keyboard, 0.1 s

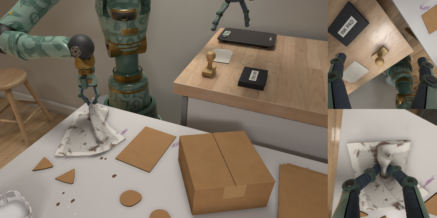R -215 423 667, 0 100 0, 100 0 3, 1, tips 0 -7 97, 0 6 99. L 172 193 673, 0 100 0, -93 0 -37, 83, tips 0 50 96, 0 -49 97. Camera 477, 0 56 83, 100 -1 0

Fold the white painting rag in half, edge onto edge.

R> a6 f7 s1 x1
